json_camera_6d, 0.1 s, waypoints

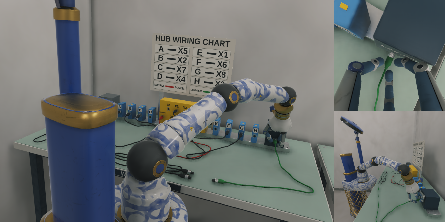R 488 134 1244, 10 77 63, 91 19 -38, 25, tips 0 -22 147, 17 11 146, -18 10 146. Base. Camera 545, 6 -95 -31
{"arm": {"position": [0.488, 0.134, 1.244], "rotation": [0.411, -0.611, 0.677, 0.906, 0.193, -0.376], "gripper": 0.025, "thumb": [0.000, -0.022, 0.147], "index": [0.017, 0.011, 0.146], "middle": [-0.018, 0.010, 0.146]}, "base": [0.000, 0.000, 0.000]}

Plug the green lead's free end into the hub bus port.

{"arm": {"position": [0.486, 0.121, 1.234], "rotation": [0.411, -0.611, 0.677, 0.906, 0.193, -0.376], "gripper": 0.030, "thumb": [0.000, -0.023, 0.147], "index": [0.019, 0.011, 0.147], "middle": [-0.020, 0.011, 0.147]}, "base": [0.000, 0.000, 0.000]}
